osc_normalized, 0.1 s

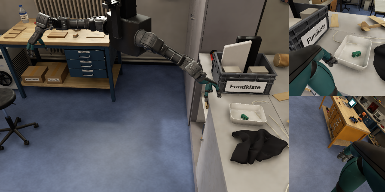R 581 -289 1109, 0 0 -100, 100 0 0, 96, tips 15 -12 123, 21 106 124, 4 106 125, -13 107 122. L 119 804 980, 27 45 -85, 94 -32 13, 94, tips 14 8 124, 23 -100 126, 7 -101 125, -10 -40 66. Base. Camera 1211 1219 1887, -58 -51 -63, -65 76 -2

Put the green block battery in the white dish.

[0.000, 0.000, 0.000, 0.000, 0.000, 0.000, -1.00, 0.000, 0.000, 0.000, 0.000, 0.000, 0.000, 0.000, 0.000, 0.000, 0.000, 0.000, 0.000, 0.023, -0.042, 0.003, 0.000, 0.000, 0.000, -1.00, 0.000, 0.000, 0.000, 0.000, 0.000, 0.000, 0.000, 0.000, 0.000, 0.000, 0.000, 0.000, 0.000, 0.000, 0.000]
